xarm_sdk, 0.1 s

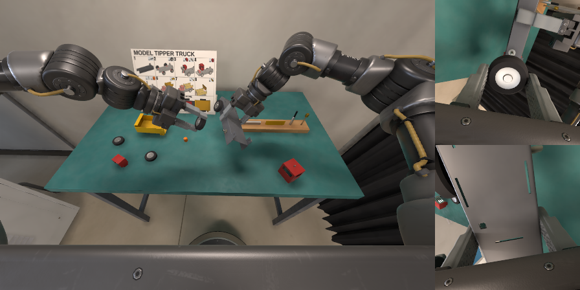R 545 -50 146, -8 57 -82, 11 -81 -57, 70. L 461 62 220, 11 -79 -60, 9 -59 80, 49. Base. Head 0 52. Camera 125 1 532, 62 0 -79, 0 -100 0
right.set_servo_cartesian([545.1, -49.6, 145.7, -145.1, 0.0, 7.9])
right.set_gripper_position(539)
left.set_servo_cartesian([461.3, 61.7, 220.3, 126.7, 0.7, 8.1])
left.set_gripper_position(375)
base.move(0.0, 0.0, 0.0)
head.move(0.1, 51.9)

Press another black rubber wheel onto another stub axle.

right.set_servo_cartesian([545.1, -50.1, 146.0, -145.1, 0.0, 8.0])
right.set_gripper_position(462)
left.set_servo_cartesian([463.6, 44.0, 215.9, 125.1, 0.9, 8.1])
left.set_gripper_position(298)
